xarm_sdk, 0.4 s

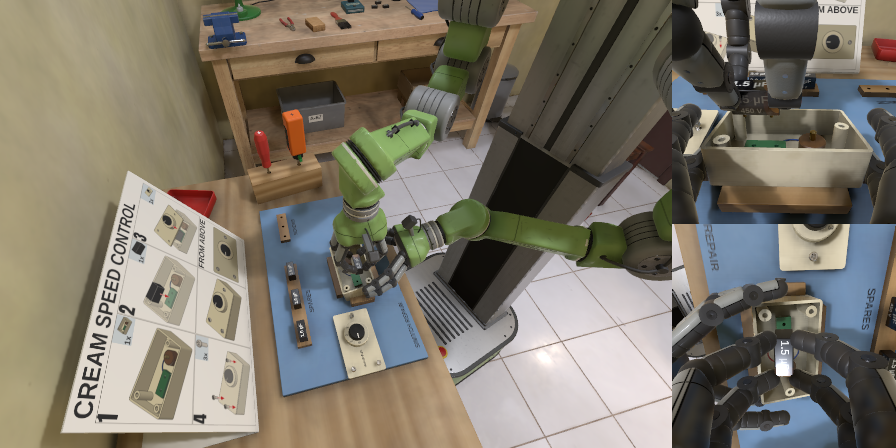R 453 -2 101, 0 0 -100, 96 -28 0, 9, tips 18 -12 146, 18 13 146, -18 11 146, -18 -11 145. L 436 -16 57, 92 -27 -28, -28 -96 -1, 126, tips 19 74 146, 18 -74 146, -18 -65 147, -18 71 145. Base. Camera 669 302 655, -31 -56 -77, -86 50 -2
right.set_servo_cartesian([453.4, -1.9, 101.0, 179.7, 0.2, 73.6])
right.set_gripper_position(62)
right.move_thumb(18.5, -12.4, 145.9)
right.move_index(18.4, 12.8, 145.6)
right.move_middle(-18.4, 11.3, 145.7)
right.move_ring(-18.4, -11.5, 145.4)
left.set_servo_cartesian([435.7, -16.2, 56.7, -178.4, -74.0, -17.7])
left.set_gripper_position(850)
left.move_thumb(18.6, 74.2, 146.3)
left.move_index(18.4, -74.1, 146.3)
left.move_middle(-18.4, -65.5, 146.7)
left.move_ring(-18.4, 71.5, 145.3)
base.move(0.0, 0.0, 0.0)

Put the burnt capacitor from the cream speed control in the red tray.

right.set_servo_cartesian([465.4, -10.6, 124.0, 179.8, 0.2, 73.6])
right.set_gripper_position(0)
right.move_thumb(17.3, 13.6, 130.9)
right.move_index(19.4, -24.3, 121.6)
right.move_middle(-17.4, -22.9, 125.5)
right.move_ring(-17.4, 22.4, 125.2)
left.set_servo_cartesian([439.7, -18.6, 59.5, -180.0, -68.2, -16.1])
left.move_thumb(18.6, 75.2, 146.2)
left.move_index(18.4, -74.6, 146.7)
left.move_middle(-18.4, -66.6, 147.2)
left.move_ring(-18.4, 74.1, 145.2)
